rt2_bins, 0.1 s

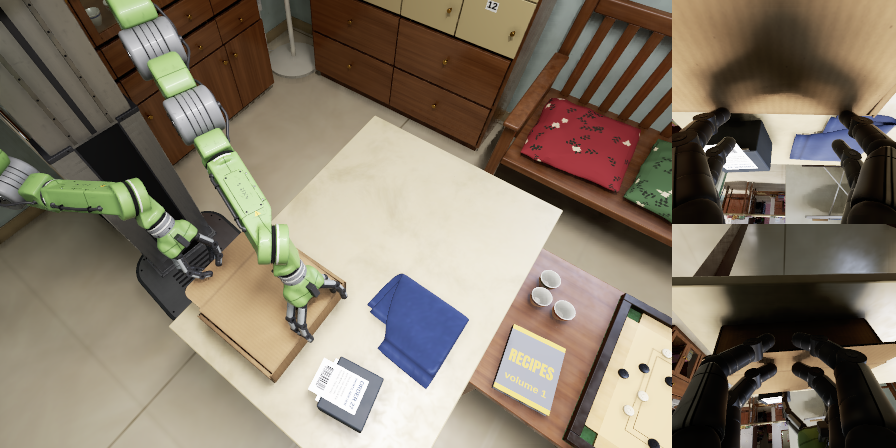R 430 -23 108, 50 14 -85, -15 99 8, 17, tips 18 -17 147, 18 16 146, -18 16 146, -18 -16 146. L 722 83 98, 42 4 -90, -10 100 0, 113, tips 19 65 146, 18 -64 146, -18 -64 147, -18 64 147. Base. Camera 960 -90 995, -36 36 -86, 73 68 -2

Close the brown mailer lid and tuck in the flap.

0 128 128 124 128 123 128 221 128 128 128 128 128 128 128 128 128 128 128 128 128 128 128 128 128 128 34 128 128 128 128 128 128 128 128 128 128 128 128 128 128 128
